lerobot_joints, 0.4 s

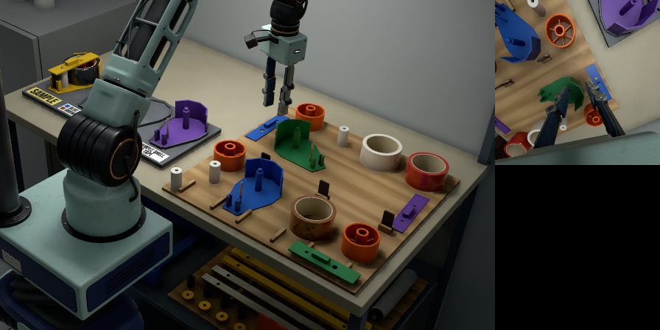R joints -6 39 -5 80 4 62 14, 602 28 132, -1 1 -100, 25 97 1, 40. Torso joints 353. Base. Camera -630 -768 954, 67 47 -57, 61 -79 7
{"j1.pos": -5.9, "j2.pos": 38.7, "j3.pos": -5.2, "j4.pos": 79.8, "j5.pos": 4.3, "j6.pos": 62.3, "j7.pos": 14.4, "grip.pos": 29, "t1.pos": 352.9, "forward.pos": 0.0, "left.pos": 0.0, "turn_left.pos": 0.0}

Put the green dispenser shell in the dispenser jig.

{"j1.pos": 1.1, "j2.pos": 44.3, "j3.pos": -2.3, "j4.pos": 73.7, "j5.pos": 2.1, "j6.pos": 62.4, "j7.pos": -3.8, "grip.pos": 29, "t1.pos": 353.0, "forward.pos": -0.2, "left.pos": 0.3, "turn_left.pos": 0.0}
